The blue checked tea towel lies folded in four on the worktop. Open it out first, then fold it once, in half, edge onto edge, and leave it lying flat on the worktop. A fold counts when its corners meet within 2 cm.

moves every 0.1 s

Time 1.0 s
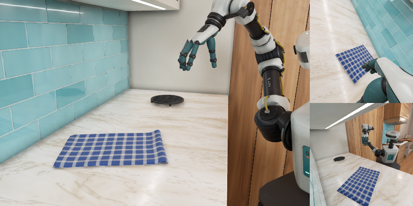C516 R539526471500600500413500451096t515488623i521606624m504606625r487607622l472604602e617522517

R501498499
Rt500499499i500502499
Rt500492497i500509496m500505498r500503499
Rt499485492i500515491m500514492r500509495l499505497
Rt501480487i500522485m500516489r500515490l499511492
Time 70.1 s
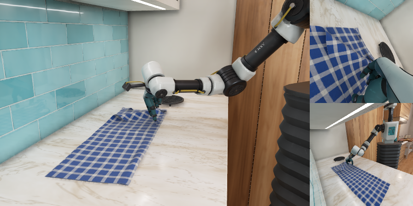C516 R498585509521598505477500597026t515519625i515575625m506543574r490540566l479539560e574544498

R500512498502505495500
R501503499
Rt501499500
hold
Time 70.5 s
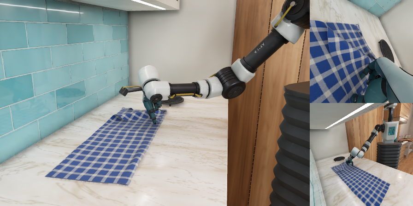C516 R498587508524597505480500598025t515519624i515575625m506543574r490540566l479539560e572545493

hold
R501500499499500500500
Rt501500500
R501500501499500500500t501509499i501491499m500500499r500500499l500500499
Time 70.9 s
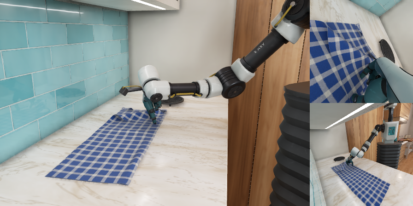C516 R498587508524597504480501598025t515519624i515575625m506543574r490540566l479539560e572545494

R501500502t502519496i502481496m500500497r500500497l500500497
R500500503t503530492i503472492l501500497
R500499503t503528491i503475491m500500497r500500497
R500498503t502519493i502484494m500500497r500500497l501501498
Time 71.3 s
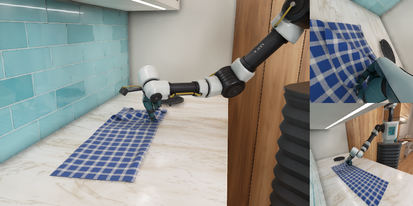C516 R498588510524597504480501598000t516540621i517555621m506543571r490540563l479539557e572545494

R501498503m500500497l501500498
R501498503m500500497r500500497l500500498
R500498503t502517493i503485494m500500497r500500497l500500498
R500498503t502519493i503483493m500500497l500500498
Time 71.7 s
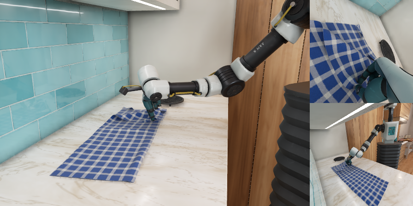C516 R498588511524597504480501598000t516540621i517555622m507544567r490540560l479540554e572544495

R500498502t502518493m500500497r500501497l500501498
Rt500515494i500485494m500500497l500501498
Rt499512495i498488495m500501498
Rt500510497i499490497m500501498r499501499l500501499
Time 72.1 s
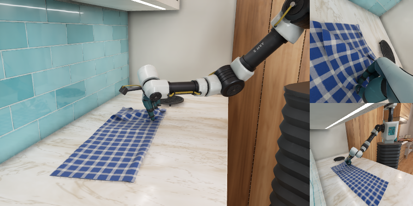C516 R497587512524597504480501598000t516539622i517555623m507544563r490541557l478541551e571544496

Rt501506499i501494499m500501499
Rt500504500i500497500r500502499
Rt500502500i500499500
R501499500m500500502r500501501l500500501
R501499501t501508498i501493498
R500499503t501513495i502487495m500500501
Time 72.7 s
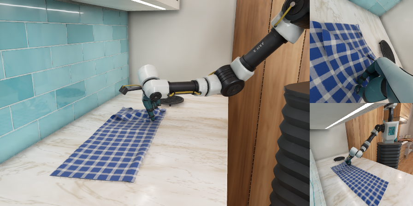C516 R497587512524597504480501598000t516540623i517555624m507545564r490543557l478542552e571544496

R500499504t501515494i502485494l501500500
R500499503t502516494m500500499r500500499
R501500502i503485494l500500499
R501499501
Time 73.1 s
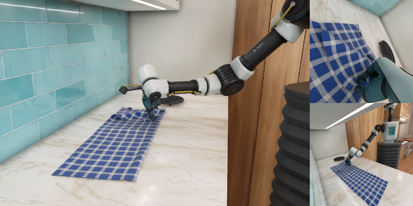C516 R497587513524597504480501598000t515540623i516555624m507545564r490543557l478542552e571543497

R502494499504498501500t502517493
R503488498508495503500
R505481498511492505500i501484493
R507477498512491505500m500501499
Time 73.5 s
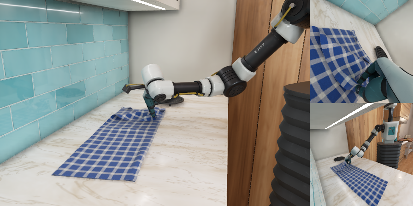C516 R498584514520597514474492596000t515540623i516555624m507545563r490543556l478542551e574545498

R506483499509494503500
hold
R501497499
R500499499500500500500
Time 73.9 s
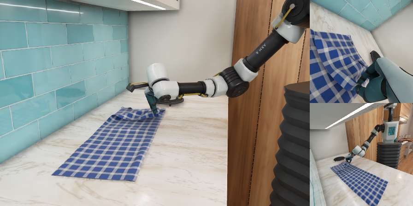C516 R499579514516596522470483594000t515540623i516555624m507546562r490543556l478542551e577546499

hold
hold
hold
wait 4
R505487499506495503500
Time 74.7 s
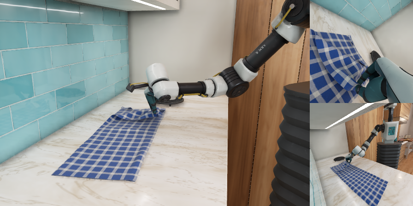C516 R499579514516596523469483594000t515540623i516555624m507546562r490543556l478542551e577546499

R509476499512491506500
R513470499515489507500
R514470500516490507500
R514470500516490506500
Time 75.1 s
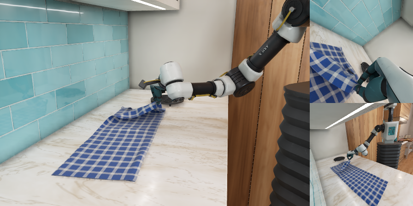C516 R503568515502590544459461582000t515540623i516555624m507546562r490543556l478542551e584547504

R515471501517490506500
R516471501517490506500
R518473501517491506500
R520473501518491505500
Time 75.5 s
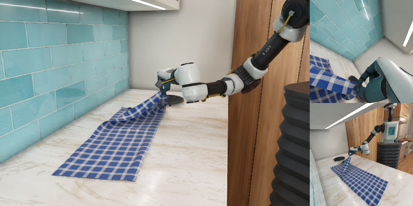C516 R509556516488577563453440564000t515540623i516555624m507546562r490543556l478542551e593545511

R521475502518492504500
R523476503519493504500
R525478504519494504500
R529481504519494503500
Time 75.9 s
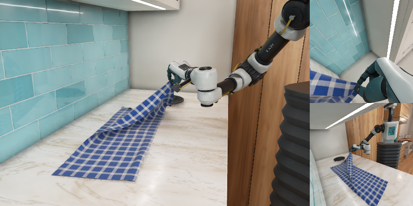C516 R519546518477557579451423541000t515540623i516555624m507546562r490543556l478542551e601539521

R532483505520495502500
R539489507520495501500
R545497509518496500500
R549508511513496497500
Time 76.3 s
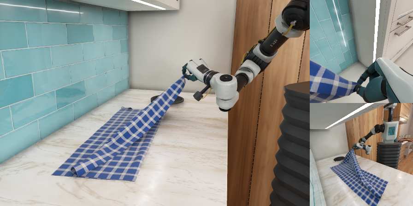C516 R535543522470535589450415516000t515540623i516555624m507546562r490543556l478542551e611528532

R549519511506497494500
R545529511498499492500
R539536509491500490500
R530538507488501489500
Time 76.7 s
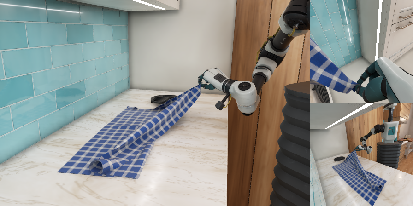C516 R552556527472543586440422519000t515540623i516555624m507546562r490543556l478542551e627522534

R524538505487502490500
R518536504487502491500
R515535503487502491500
R512532503487502492500
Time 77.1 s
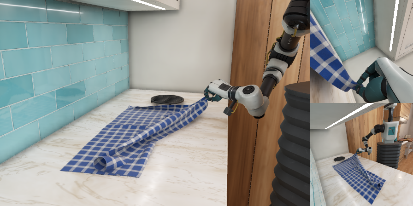C516 R560571529481560578431435533000t515540623i516555624m507546562r490543556l478542551e637522532

R510529503488501493500
R507525502490500494500
R506522501491500495500
R504518500492499495500
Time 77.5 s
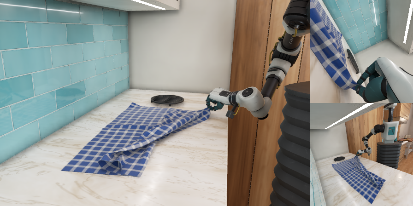C516 R563582530486572568427446542000t515540623i516555624m507546562r490543556l478542551e640521531

R503515500494499496500
R501508499
hold
R500499498499500500500
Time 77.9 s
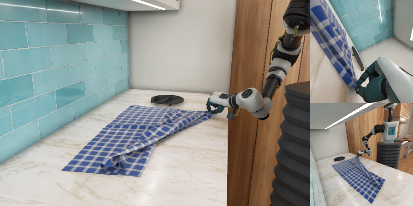C516 R564586530488575565425450544000t515540623i516555624m507546562r490543556l478542551e641521532

hold
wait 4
Rt501511496i502489496m500500502r500500501l501499501
Rt500499499i500500499m500497505r500499504l501499504
Rt500490501i499509501m500499507r500498508l500499505
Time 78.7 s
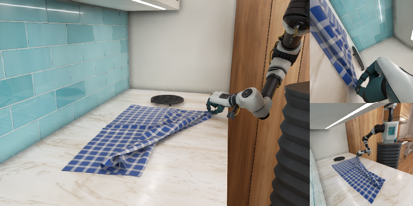C516 R564586530488575565425450544000t515539623i516555624m507544566r490542559l478540554e640520532

Rt500488501i499511501m499499508r500499505l500499504
Ri499510501m499500506
R499498498t500496501i499504501m500499504r500500502l500500502
Rt500497501i499501500m500500502
R500498498t500492501i499504500r500500502
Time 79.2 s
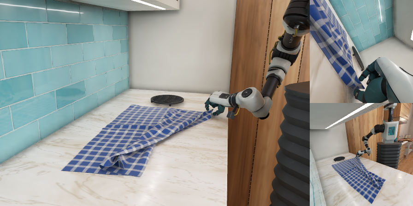C516 R564586530488575565425450544010t515530624i515566626m506543573r490541564l478540557e640520532

R501493494501502500500t500487500i500507500r500500502l501500501
R501486489503504501500t501486500i500507500r500499501
R502477484503504502500t500492500
R502471483503504502500t501500500l500499501
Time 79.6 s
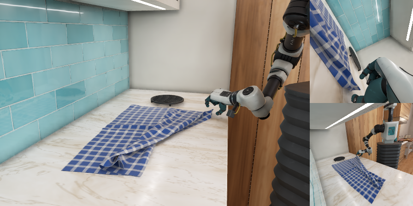C516 R565581527489573567428448546026t515517624i515573625m506543574r490540566l479540559e642523529

R502469485503503503500t500503500
R501470488503502503500
R501480493
R500490497t500501500
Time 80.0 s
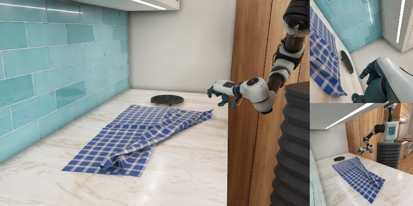C516 R565570522489571570431444546024t515520624i515573625m506543574r490540566l478539559e642524529

hold
R500499498
hold
hold
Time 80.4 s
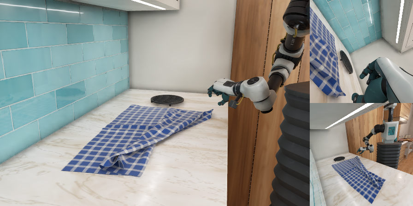C516 R566569522489571570431444546023t515520624i515573625m506543574r490540566l478539559e643523529

R492499489500495494500t500499500i500501500
R484498480500490488500
R480498475501487485500
R480498474501486485500
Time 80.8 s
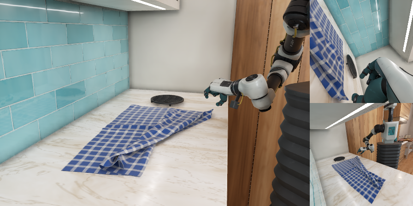C516 R561569517491572569420454537025t515519624i515574625m506543574r490540566l478539559e641527528

R481498474501486485500
R481498474501485486500
R481498475501485486500
R481498474501484487500
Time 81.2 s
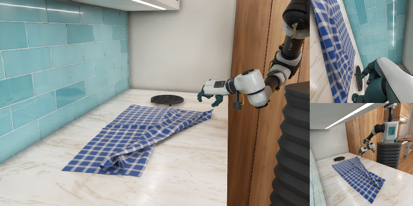C516 R553569507492573568406471519025t515519624i515574625m506543574r490540566l478539559e637533524

R480498474501484487500
R481499474501484488500
R481498474502483489500
R481498473502483489500
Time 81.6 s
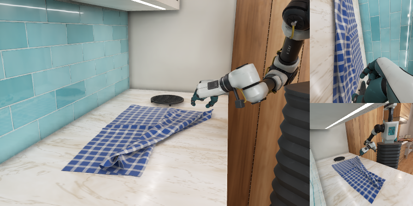C516 R545569497489573568401488497025t515519624i515574625m506543574r490540566l478539559e633541519

R481498474502483489500
R482498474501482490500
R482498474501481491500
R482498475502482491500
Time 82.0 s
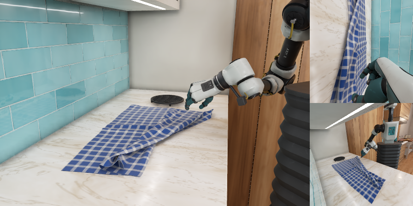C516 R538568489484573566403501475025t515519624i515574625m506543574r490540566l478539559e627547513

R482499475502482491500
R482499475502481492500
R482498475502480493500
R483498476502481493500
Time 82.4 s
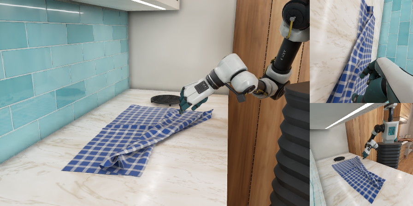C516 R530568478474573563416514448025t515519624i515574625m506543574r490540566l478539559e620551508

R484498476502481493500
R483498476502481493500
R483498477502481494500
R483498477501481494500
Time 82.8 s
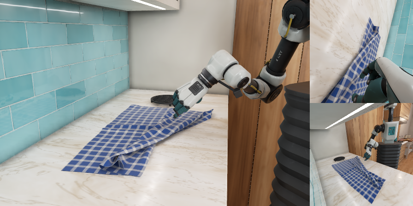C516 R522568469465574557434524429025t515519624i515574625m506543574r490540566l478539559e611553505

R484498477501480494500
R484498478501480495500
R484498478501480495500
R484498478500480495500
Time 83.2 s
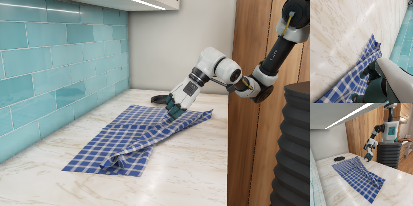C516 R516568462457576549454529416025t515519624i515574625m506543574r490540566l478539559e601553503

R484498478500480496500
R484498478500480496500
R484498478499480496500
R483498479498480496500
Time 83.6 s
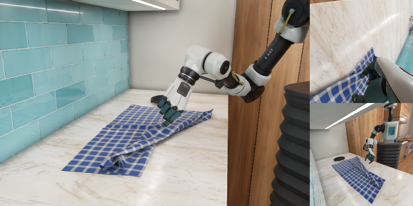C516 R509568452450579534485531406025t515519624i515574625m506543574r490540566l478539559e591551501

R483498480497480496500
R484498479497480497500
R484497479496480497500
R484498480495481498500
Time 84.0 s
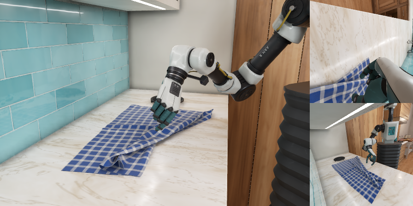C516 R502568443446583517513528405025t515519624i515574625m506543574r490540566l478539559e582549498

R483497480494480498500
R484498480494481498500
R484497481493481499500
R484498481492481499500
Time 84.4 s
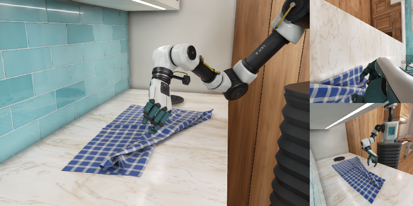C516 R495567435447585495539519410025t515519624i515574625m506543574r490540566l478539559e573547493

R483498481491482500500
R483498481490482500500
R484498481489483501500
R484498481488483501500
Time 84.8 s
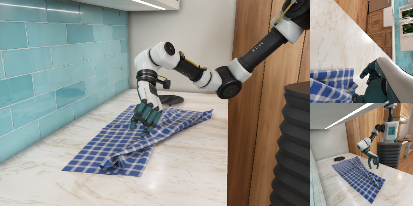C516 R488567427451582471560508421025t515519624i515574625m506543574r490540566l478539559e565543486

R484499481487484502500
R486499483488486502500
R492499489492491502500
hold
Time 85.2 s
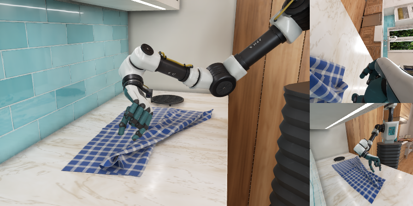C516 R482567419457575450574498433025t515519624i515574625m506543574r490540566l478539559e558539478

hold
R502498500500500500500
R501498500
hold
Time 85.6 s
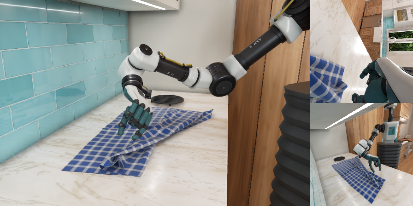C516 R482567419457574449575497434025t515519624i515574625m506543574r490540566l478539559e558539478

hold
hold
hold
R503498500
hold
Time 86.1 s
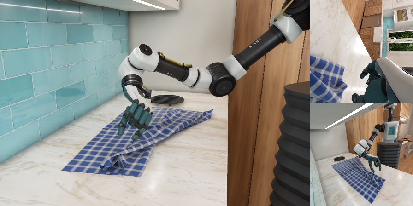C516 R482567419457574449575497434025t515519624i515574625m506543574r490540566l478539559e558539478

hold
R501498500
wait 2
R496506493505495502500t500502500i500498500
R492514485510491504500t501509499i501491499m500500498r500501499l501500499
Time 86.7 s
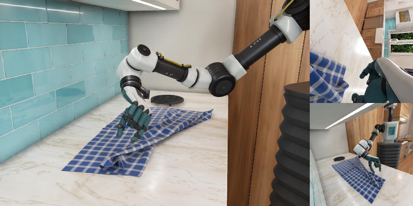C516 R480569418458576450577501437023t515520624i515573625m506543574r490540566l478539559e557539476

R490519479513488505500t500503500i500497500m500501500r500501500l501500500
R491520480514488505500t500510498i501491498m500500499r500500498l500500499
R494521485513488504500t500502500i500498500m500500501r500500501l500500501
R497522491512490503500t499498501i499502501
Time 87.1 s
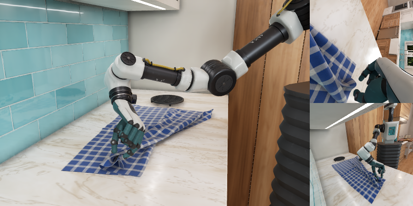C516 R477579412461582457586516452012t516528623i516566625m506544573r490540565l479539559e551534457

R500520496510492502500
R501516498507495501500i499503500
R502508499504497501500t500499500
R502502499
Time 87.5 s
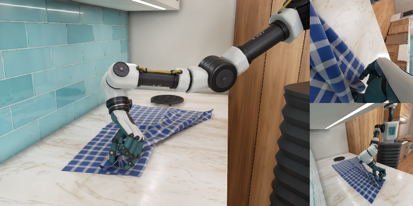C516 R477585411463584461589521460018t515524625i515570625m506544574r490540566l479539560e549529450

R502498500501500500500
hold
hold
Rt500503500i500497500
Rt500505499
